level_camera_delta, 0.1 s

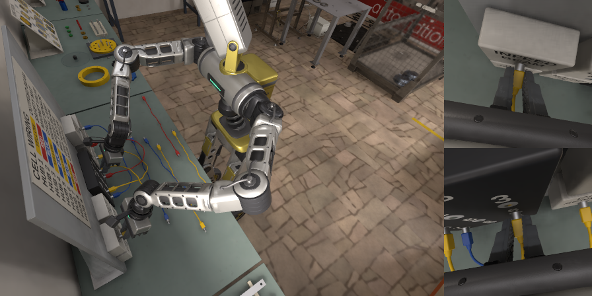R -413 815 475, -45 85 -27, -52 -1 85, 13. L -248 765 210, -44 85 -28, -53 0 85, 13. Base. Camera 1743, 7 80 60, 100 -8 0

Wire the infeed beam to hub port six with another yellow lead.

R497500499499499502487 L497500498499500502487 B500500500
